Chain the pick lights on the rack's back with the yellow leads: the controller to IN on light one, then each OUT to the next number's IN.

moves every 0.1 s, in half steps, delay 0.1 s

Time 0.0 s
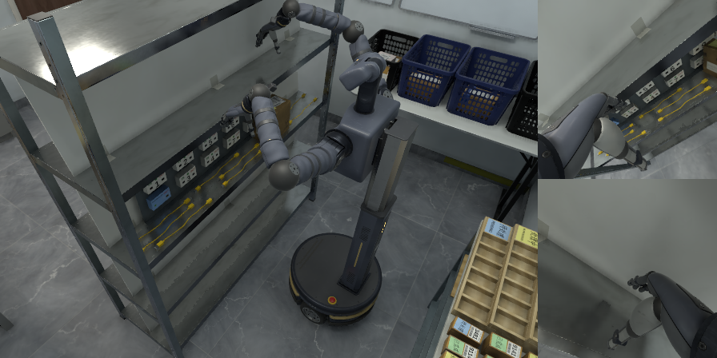C545 R508695660500600500420500560096t515488623i521606624m504606625r487607622l472604602e602675659 L481720541500600500581500441096t515512623i521394624m504394625r487393622l472396602e519697451

hold
Lm500502500
Li498500500m500519499r500511501l500502501
Li496500500m500544485r500542494l502524507
Li495500500m502555462r502564467l506554496
Lm502541456r503551448l507561468
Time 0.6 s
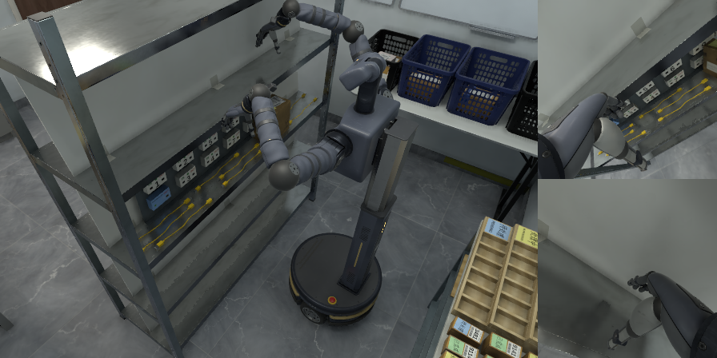C545 R508695660500600500420500560096t515488623i521606624m504606625r487607622l472604602e602675659 L481720541500600500581500441081t515512623i517394624m504438610r488437614l474423609e519697451

Li498500500m502518469r502524456l505539455
Lr501504479l501511465
Lm500501493l500499483
Lr500500498
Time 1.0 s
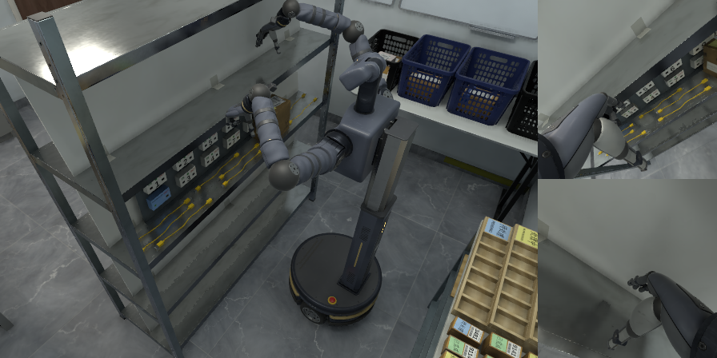C545 R508695660500600500420500560096t515488623i521606624m504606625r487607622l472604602e602675659 L481720541500600500581500441072t515512623i516395624m506456578r490461570l478461563e519697451

Rm500498500 Lr500499496l501500497
Ri498500500m500481499r500489501l500498501 Lr500499496
Ri496500500m500456485r500458494l502476507 Lr500500498
Ri495500500m502445462r502437467l506446496 Lr500500499
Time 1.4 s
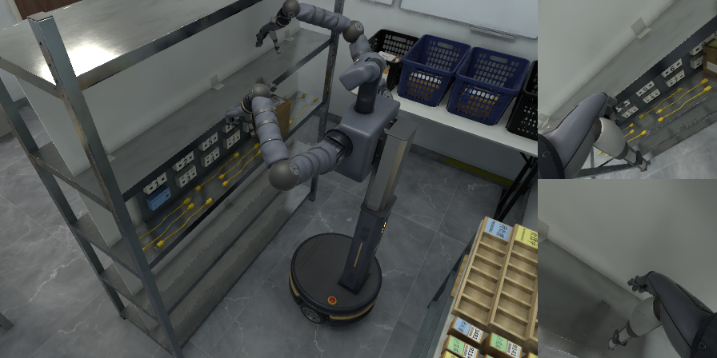C545 R508695660500600500420500560092t515488623i519606624m504584623r487591622l472598605e602675659 L481720541500600500581500441072t515512623i516395624m506456575r490460567l479461560e519697451

Rm502459456r503449447l507439468
Ri498500500m502482469r502476456l505461455
Rr501496479l501489465
Rm500499493l500501483
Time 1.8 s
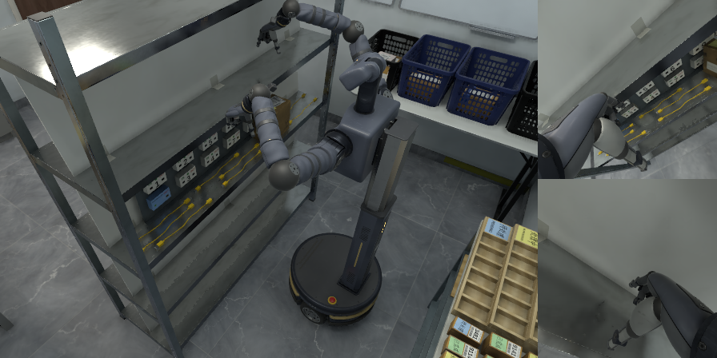C545 R508695660500600500420500560072t515488623i516605624m506544579r490539571l478538566e602675659 L481720541500600500581500441072t515512623i516395624m506456575r490460566l479461560e519697451

Rr500500498
Rr500501496l501500497 B495500500
B483500500
Rr500500498 B468500500
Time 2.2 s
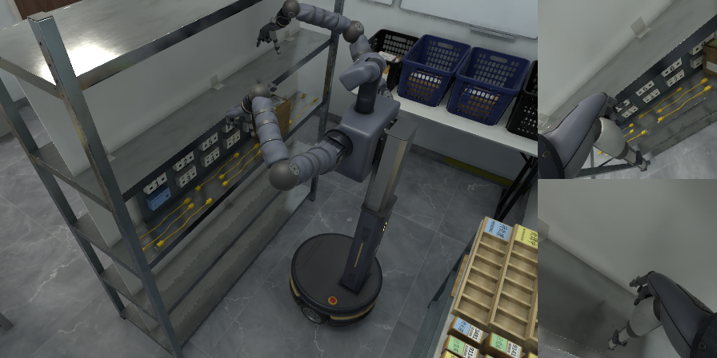C545 R508695660501600500420501560072t515488623i516605624m506544575r490540568l479539560e603675659 L482721540501600500581499441072t515512623i516395624m506456575r490460566l479461560e520697451

Rr500500499 B455500500
B449500500
B449500500
B456500500
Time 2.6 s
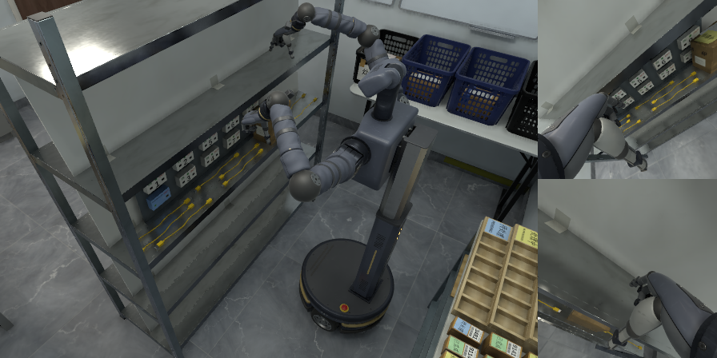C545 R526694647500600500420500560072t515488623i516605624m506543575r490540566l479539560e617675648 L499720527500600500581500441072t515512623i516394624m506456575r490460566l479461560e534697440

L491504507 B468500500
B484500500
B496500495
B501500484
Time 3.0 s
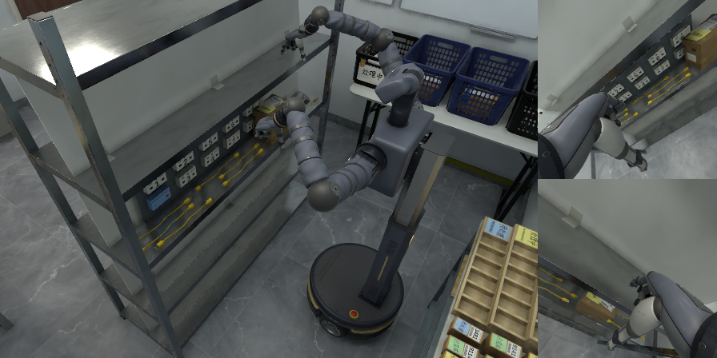C545 R535694640500600500420500560072t515488623i516605624m506543575r490540566l479539560e629675640 L509720520500600500581500441072t515512623i516394624m506456575r490460566l479461560e545697431

B501500469
R506498503 L504498503 B500500455
R512496502 L508496503 B500500444
B500500436
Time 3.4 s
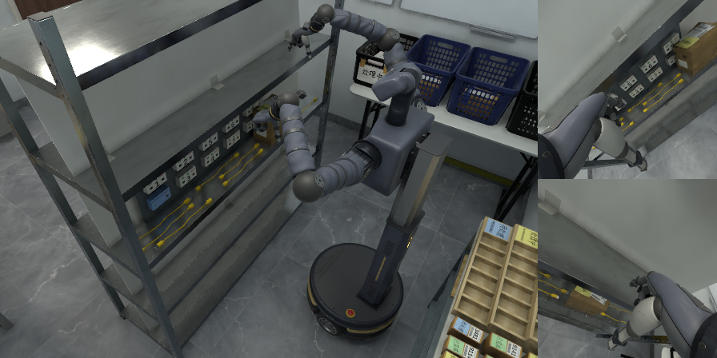C545 R546695651501600500427501568072t515488623i516605624m506543575r490540566l479539560e638675640 L507720535500600500574500433072t515512623i516394624m506456575r490460566l479461560e537697440

B500500431
B500500429
B500500430
R502500498 B500500434
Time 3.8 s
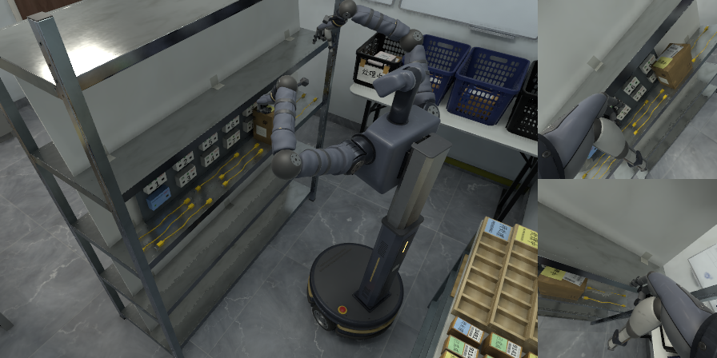C545 R578695669500600500445501583072t515488623i516605624m506543575r490540566l479539560e667675636 L513720566500600500556500417072t515512623i516394624m506456575r490460566l479461560e518697469

B500500441
B500500451
B500500464
B500500478
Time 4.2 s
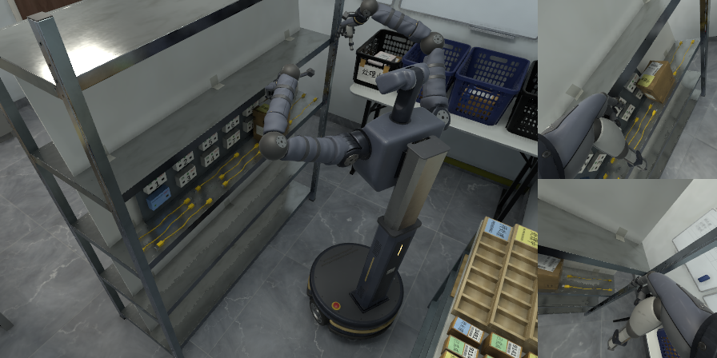C545 R602695677500600500458500591072t515488623i516605624m506543575r490540566l479539560e684675630 L521720585500600500543500410072t515512623i516394624m506456575r490460566l479461560e510697488

R494498497 L497502496
R494498497
hold
hold
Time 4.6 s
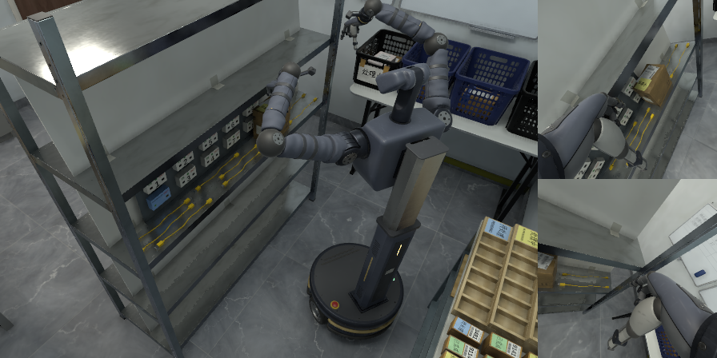C545 R603695677500600500460500591072t515488623i516605624m506543575r490540566l479539560e685675630 L521720586500600500542500409072t515512623i516394624m506456575r490460566l479461560e509697489

hold
hold
L500500500
L496506499500504500500
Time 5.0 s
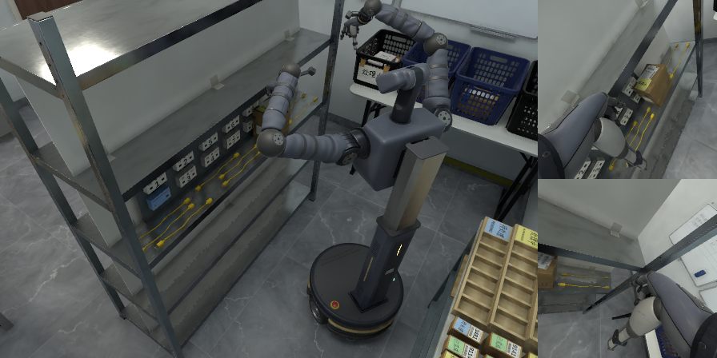C545 R603695677500600500459500591072t515488623i516605624m506543575r490540566l479539560e685675630 L521720586500600500542500409072t515512623i516394624m506456575r490460566l479461560e509697489

L492516501500510502500
L486526502499518504500e490526497
L483536504499524506500e489534494
L483546508501530508500e484548498
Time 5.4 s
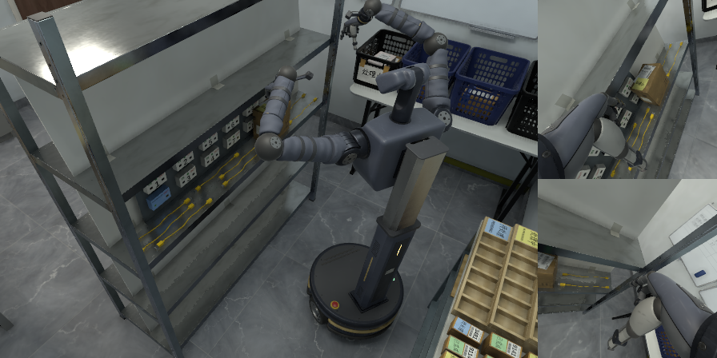C545 R603695677500600500459500591072t515488623i516605624m506543575r490540566l479539560e685675630 L518726586497600500530500405072t515512623i516394624m506456575r490460566l479461560e507703489

L484556512503536510500e482560502
L488564517502542512500e482564502
L495570524504548515500e481572510
L504576531508554515500e482580518
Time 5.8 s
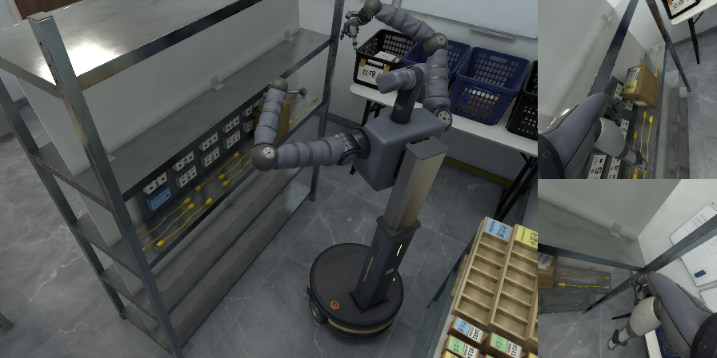C545 R603695677500600500459500591072t515488623i516605624m506543575r490540566l479539560e685675630 L515738589490599503503503400072t515512623i516394624m506456575r490460566l479461560e504713489

L515580536512560518500e481586522
L528580544515562522500e486588528
L542578550519564525500e491588539
L557568556523566525500e494588546
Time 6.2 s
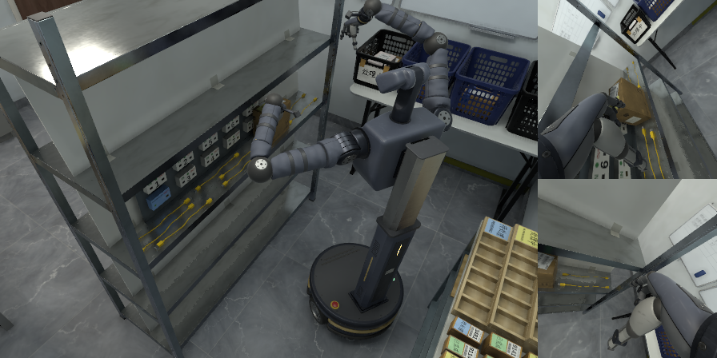C545 R603695677500600500459500591072t515488623i516605624m506543575r490540566l479539560e685675630 L520757600479595522452510413072t515512623i516394624m506456575r490460566l479461560e500736496

L569562558527564526500e498578544
L577552557531562526500e504568549
L584542553531558526500e505564551
L588532548533554525500e508556549
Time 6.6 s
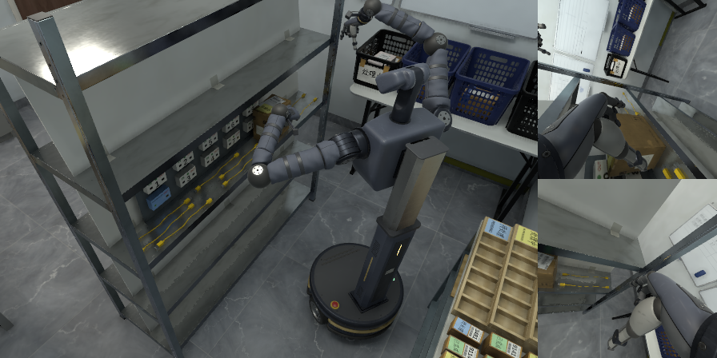C545 R603695677500600500459500591072t515488623i516605624m506543575r490540566l479539560e685675630 L534768612478585548419511443072t515512623i516394624m506456575r490460566l479461560e500749504

L587522542533550523500e510548548
L582514535530544520500e510542546
L573508528526538516500e511534540
L562506520522530513500e510526532
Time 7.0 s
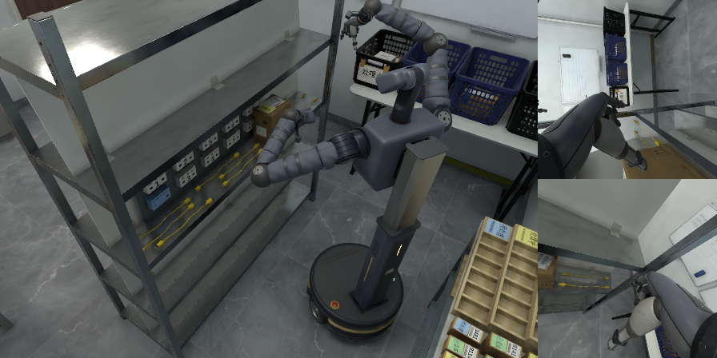C545 R603695677500600500459500591072t515488623i516605624m506543575r490540566l479539560e685675630 L555772623488565575402504481072t515512623i516394624m506456575r490460566l479461560e503762518

L547502512519522509500e509518523
L531500506513514506500e504512513
L514500502
hold
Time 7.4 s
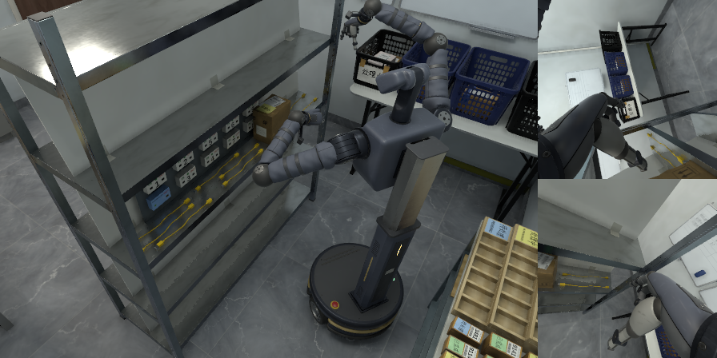C545 R603695677500600500459500591072t515488623i516605624m506543575r490540566l479539560e685675630 L563772625494557582400500492072t515512623i516394624m506456575r490460566l479461560e504765521

L500500500
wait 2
R500502500
R494508497496498503500
R485518490491496507500
R474532482484492512500
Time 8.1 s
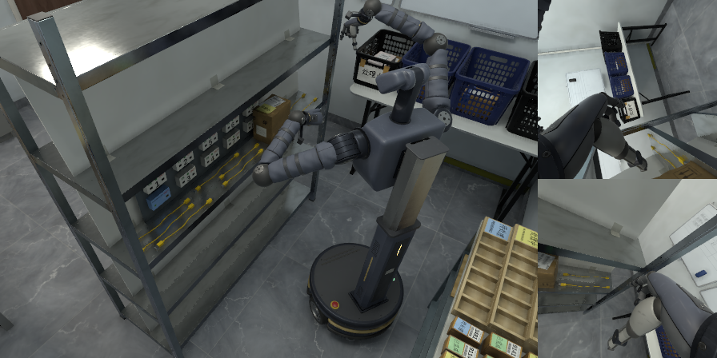C545 R602696676499600498459501591072t515488623i516605624m506543575r490540566l479539560e685676630 L563772625494557582400500492072t515512623i516394624m506456575r490460566l479461560e504765521

R463544475476488517500e503524521
R456552468469488522500e503530523
R451556457462488527500e506540529
R447556447453488532500e508552533
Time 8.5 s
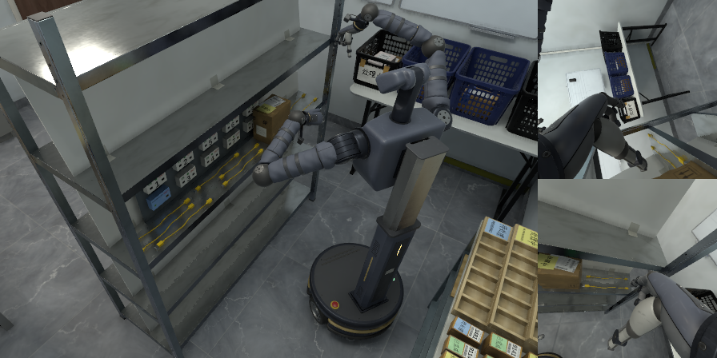C545 R594704670488597481451511587072t515488623i516605624m506543575r490540566l479539560e685681634 L563772625494557582400500492072t515512623i516394624m506456575r490460566l479461560e504765521

R446550436445488537500e509560536
R449542431436492540500e514568534
R453530429430496541500e516574532
R459514432422502542500e518582531
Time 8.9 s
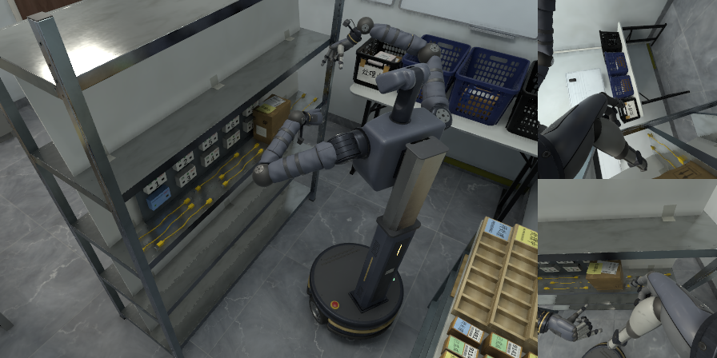C545 R582715655468576443439530574072t515488623i515605624m506543575r490540566l479539560e687693641 L562772625494557582400500492072t515512623i516394624m506456575r490460566l479461560e504765521

R469498443414506543500e525588527
R481488461408512542500e529592522
R492480485400518537500e530596516
R503480510395522533500e533598508
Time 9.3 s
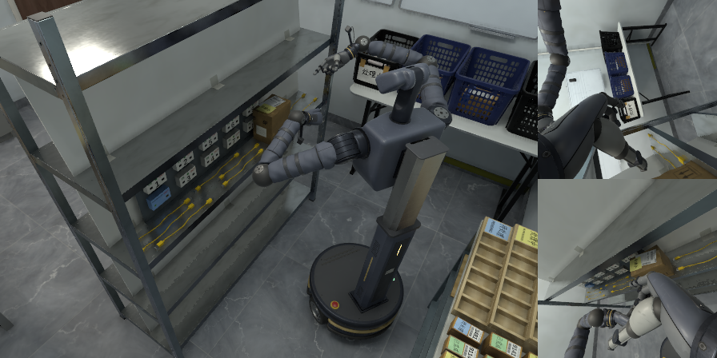C545 R574713642450515415429549551072t515488623i515605624m506543575r490540566l479539560e692712647 L562772625494557582400500492072t515512623i516394624m506456575r490460566l479461560e504765521

R511488536391526528500e538598501
R523504557388528522500e539600493
R530526575387528515500e542594485
R537552586386528507500
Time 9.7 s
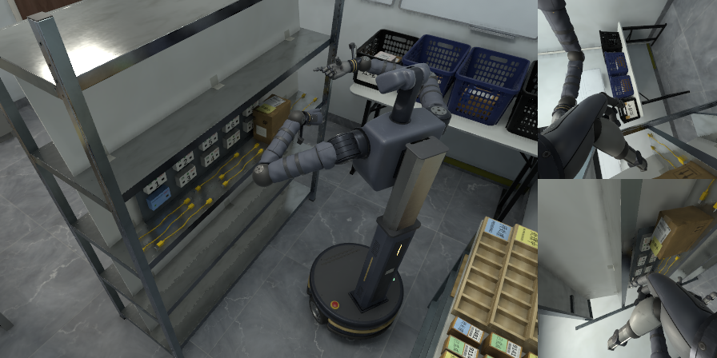C545 R576709652439437453424564512072t515488623i515605624m506543575r490540566l479539560e702737647 L562772625494557582400500492072t515512623i516394624m506456575r490460566l479461560e504765521

R543580586387528501500
R548606577387526497500
R551626559392524492500
R551642539397522488500
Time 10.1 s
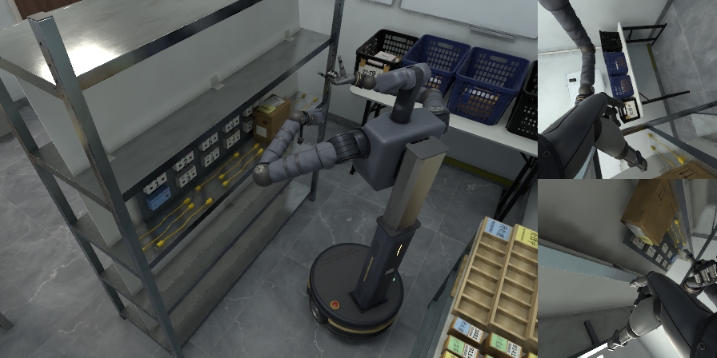C545 R586728673436429529424559473072t515488623i515605624m506543575r490540566l479539560e713754639 L563772626494557582400500492072t515512623i516394624m506456575r490460566l479461560e504765521

R551648515401518485500
R549648492407514484500e544536459
R550640472414510483500e542536457
R548630454418508481500e540528459
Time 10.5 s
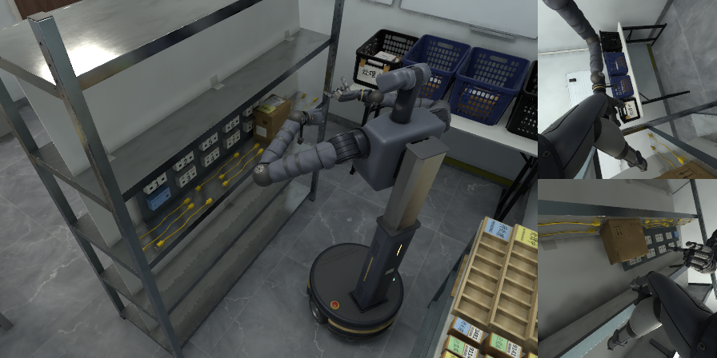C545 R596758677436470571424541449072t515488623i515605624m506543575r490540566l479539560e720761633 L563772625494557582400500492072t515512623i516394624m506456575r490460566l479461560e504765521

R546616442426506480500e535520462
R543600435434502481500e531514466
R539582433442500484500e528510469
R533564436449500487500e523506475
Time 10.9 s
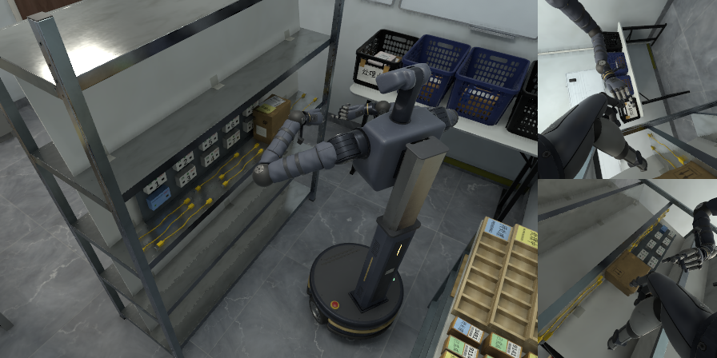C545 R606786665439523576426518435072t515488623i515605624m506543575r490540566l479539560e728766624 L563772625494557582400500492072t515512623i516394624m506457575r490460566l479461560e504765521

R528550443459500489500e519504480
R523538451467500490500e514502484
R517526462477498491500e510502489
R511514477487498494500
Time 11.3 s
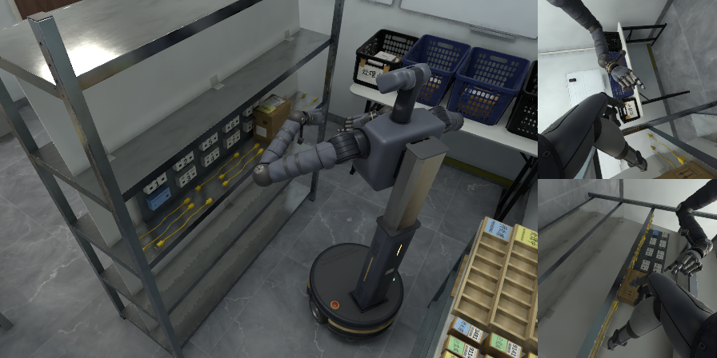C545 R613799651442552563427503431072t515488623i515605624m506543575r490540566l479539560e733767619 L563772625494557582400500492072t515512623i516394624m506456575r490460566l479461560e504765521

R503508490
R500502498498500500500
hold
hold
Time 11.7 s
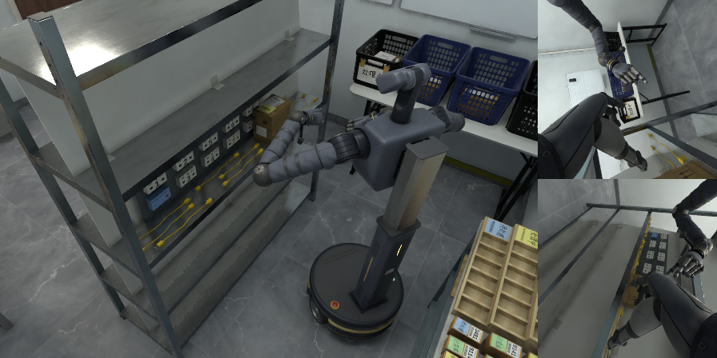C545 R615802648443557559428500431072t515488623i515605624m506543575r490540566l479539560e734767618 L563772625494557582400500492072t515512623i516394624m506456575r490460566l479461560e504765521

hold
B500500501
B500500505
B500500511
B500500518
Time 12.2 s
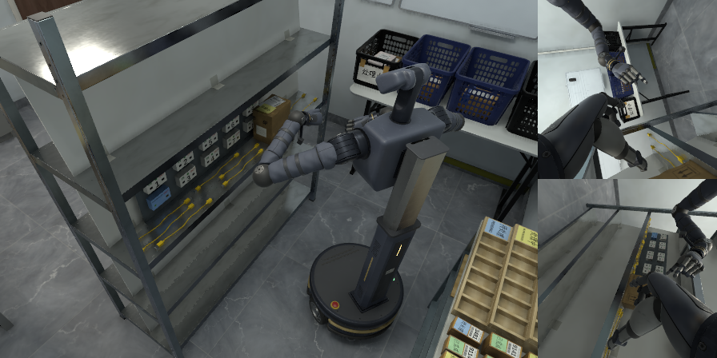C545 R614801648443557559429500430072t515488623i515605624m506543575r490540566l479539560e733767619 L562772625493557582400500491072t515512623i516394624m506456575r490460566l479461560e504765521

B500500524
B500500529
R498500500 B500500533
B500500538
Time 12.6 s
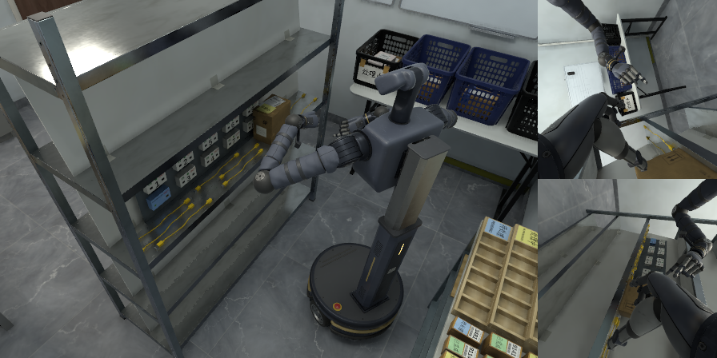C545 R604801646438557554434500425072t515488623i515605624m506543575r490540566l479539560e727767625 L554772619487557581401500484072t515512623i516394624m506456575r490460566l479461560e505765512

B500500543
L498500498 B500500549
B500500553
R498500498 B500500557
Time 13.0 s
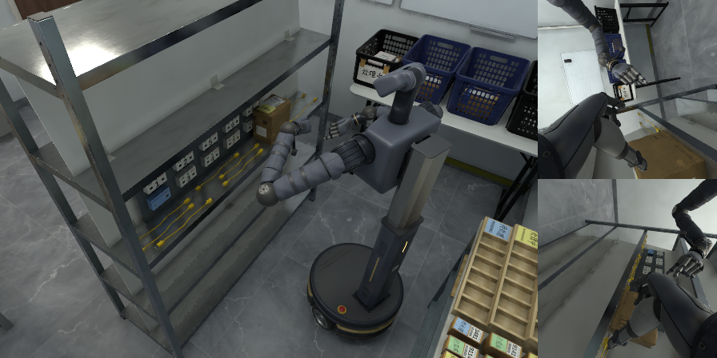C545 R586802639430557544447500415072t515488623i515605624m506543575r490540566l479539560e709767639 L541772604474557578405500468072t515512623i516394624m506456575r490460566l479461560e510765489

B500500561
B500500565
B500500568
B500500572
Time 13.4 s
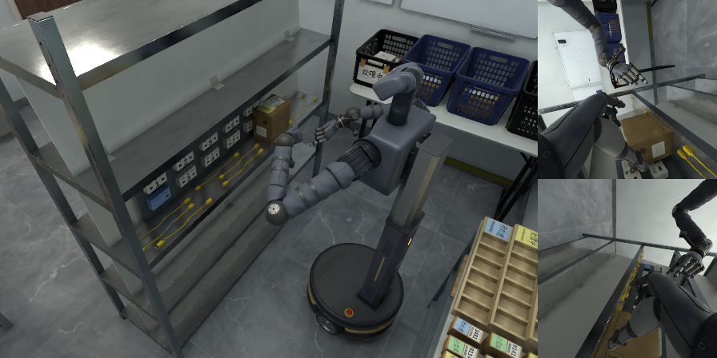C545 R565802627423557529465500406072t515488623i515605624m506543575r490540566l479539560e685768651 L528772584459557571413500450072t515512623i516394624m506456575r490460566l479461560e520765464

B500500575
B500500577
L500498498 B500500579
B500500581
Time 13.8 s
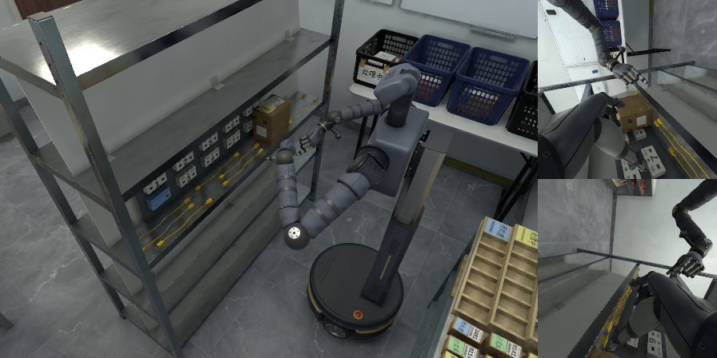C545 R546802610419557513485500401072t515488623i515605624m506543575r490540566l479539560e663768658 L519772560446557561425501433072t515512623i516394624m506456575r490460566l479461560e533765445

B500500582
B500500584
B500500585
B500500585
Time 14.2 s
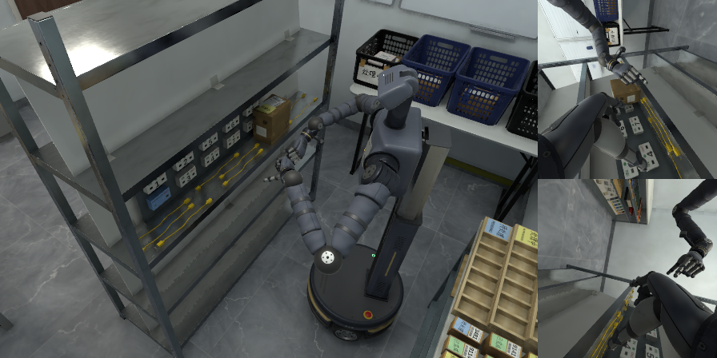C545 R527802581419557489513500401072t515488623i515605624m506543575r490540566l479539560e621768660 L515772525430557543448500415072t515512623i516394624m506456575r490460566l479461560e564764416

B500500585
B500500584
B500500584
L500500500 B500500583
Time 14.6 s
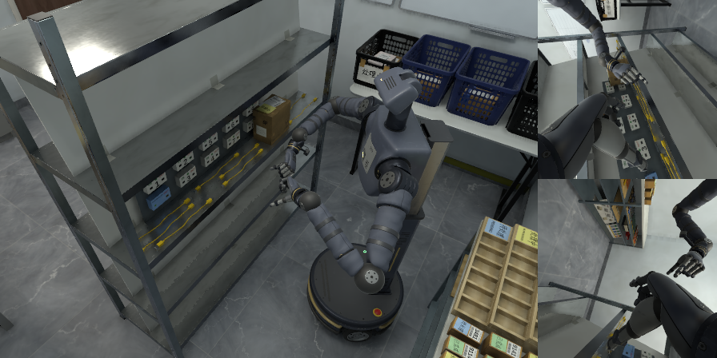C545 R517802550424557469538500408072t515488623i515605624m506543575r490540566l479539560e588768651 L520772494422557524471500404072t515512623i516394624m506456575r490460566l479461560e596764401

B500500581
B500500579
B500500577
B500500574
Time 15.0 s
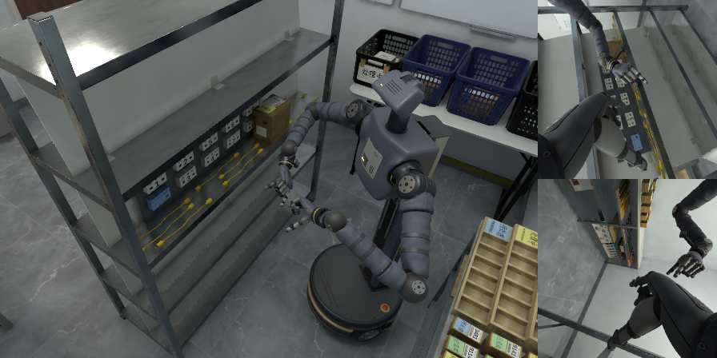C545 R515802524433557453557500418072t515488623i515605624m506543575r490540566l479539560e566768640 L530772469418557506492501400072t515512623i516394624m506456575r490460566l479461560e620764396

B500500570
B500500567
B500500564
B500500561
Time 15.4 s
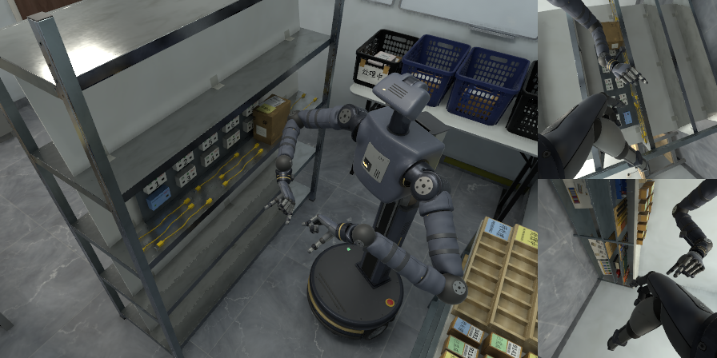C545 R519802498444557440574500432072t515488623i515605624m506543575r490540566l479539560e543768622 L545772448419557489514501401072t515512623i516394624m506456575r490460566l479461560e649764395

B500500556
L500500502 B500500551
B500500547
B500500543
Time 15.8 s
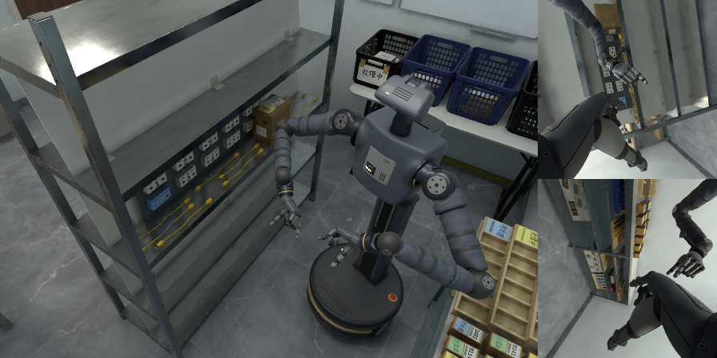C545 R525802479455557431584500446072t515488623i515605624m506543575r490540566l479539560e528768604 L560772434422557475530501405072t515512623i516394624m506456575r490460566l479461560e672765400

B500500537
B500500532
R500500502 B500500527
B500500521
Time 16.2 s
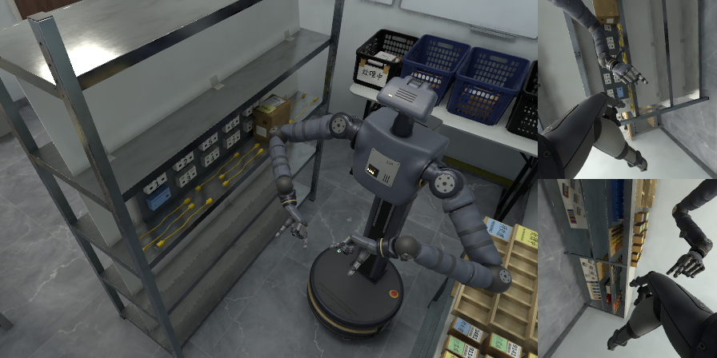C545 R532802466464557426590500456072t515488623i515605624m506543575r490540566l479539560e519767588 L572772425425557466542500409072t515512623i516394624m506456575r490460566l479461560e690765406

L498500502 B500500515
R498498502 B500500510
hold
B504500501
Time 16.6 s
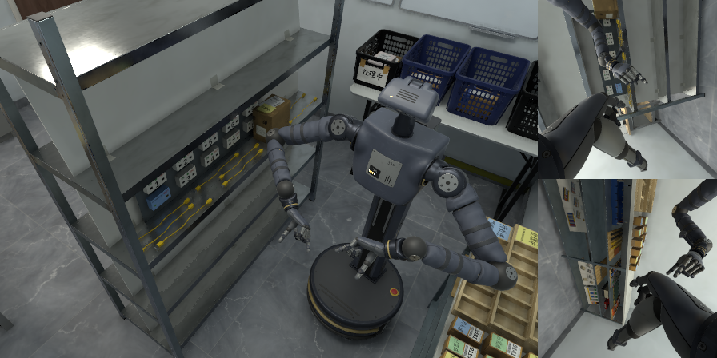C545 R534801463466557425591500459072t515488623i515605624m506543575r490540566l479539560e517767585 L575772423427557464545500411072t515512623i516394624m506456575r490460566l479461560e693765407

B511500500
B521500499
R497504496 B530500499
B538500500
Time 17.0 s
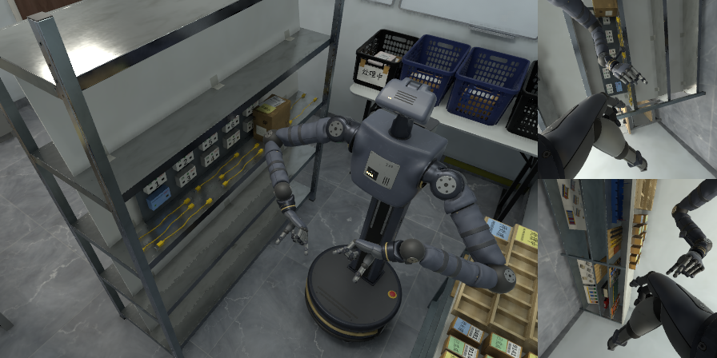C545 R530801459466557425591500459072t515488623i515605624m506543575r490540566l479539560e514767581 L571771419426557464545500410072t515512623i516394624m506456575r490460566l479461560e690765404

B546500500
B553500499
B558500499
B563500500
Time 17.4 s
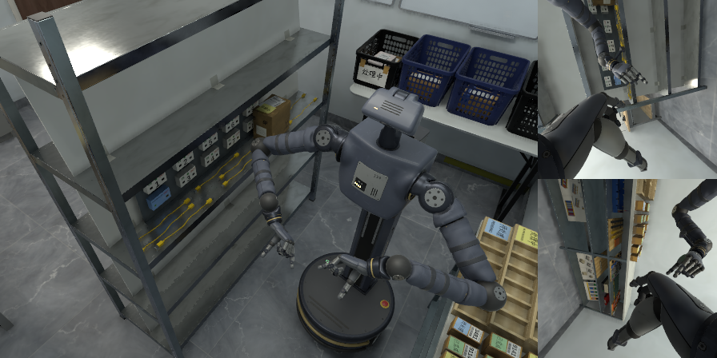C545 R513801441466557425591500459072t515488623i515605624m506543575r490540566l479539560e496767562 L553772401426557464544500410072t515512623i516394624m506456575r490460566l479461560e671765385

B566500500
B568500500
B568500500
B567500500
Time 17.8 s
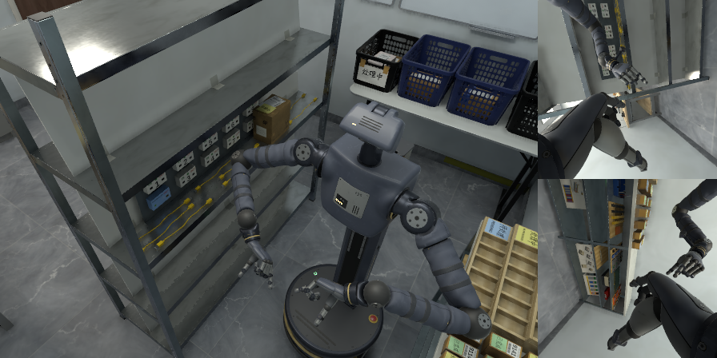C545 R494802422466557425591500459072t515488623i515605624m506543575r490540566l479539560e480767546 L535772382427557464544500410072t515512623i516394624m506456575r490460566l479461560e656765369

B565500499
B562500499
B557500500
B550500500
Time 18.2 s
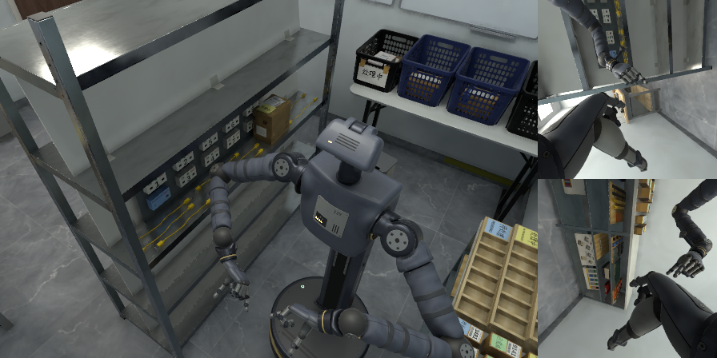C545 R472802399466557425591500459072t515488623i515605624m506543575r490540566l479539560e456767521 L513772360427558464544500410072t515512623i516394624m506456575r490460566l479461560e631765344

B543500500
B536500500
B528500500
B518500500
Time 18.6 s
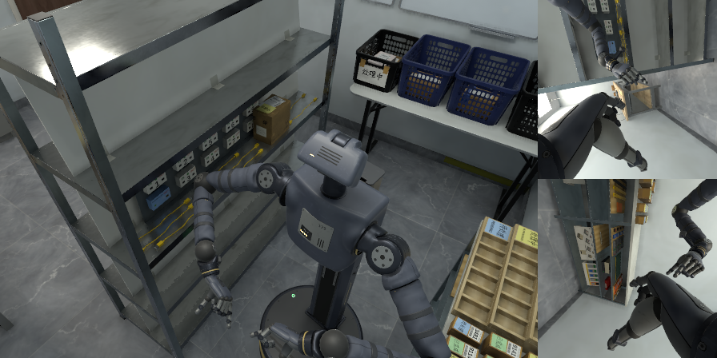C545 R462802388466557425591500459072t515488623i515605624m506543575r490540566l479539560e446767512 L502772349427558464544501410072t515512623i516394624m506456575r490460566l479461560e622765334

B508500500
B502500497
B500500490
B499500481
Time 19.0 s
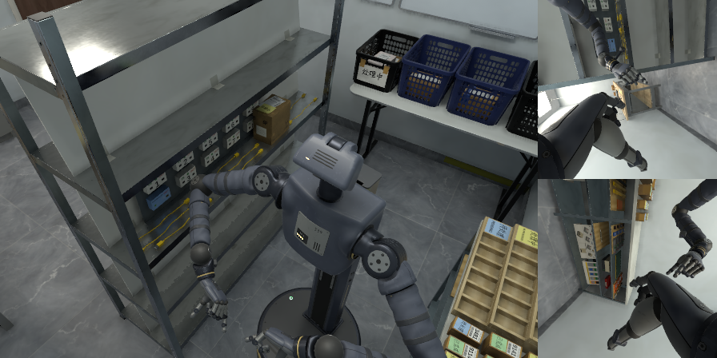C545 R459801387466557425591500458072t515488623i515605624m506543575r490540566l479539560e443767508 L499772347426557464544500410072t515512623i516394624m506457575r490460566l479461560e618765330

B499500472
R498502502 L496500499 B500500463
B500500455
L499500504500502500500 B500500449
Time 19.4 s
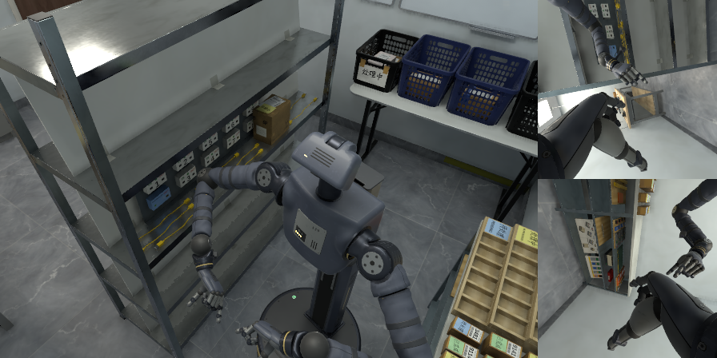C545 R453802397459557429586500450072t515488623i515605624m506543575r490540566l479539560e448767518 L490772353423557472535501406072t515512623i516394624m506456575r490460566l479461560e608765326

R500498502 L499500504 B500500442
B500500436
B500500431
R500500502 B500500427
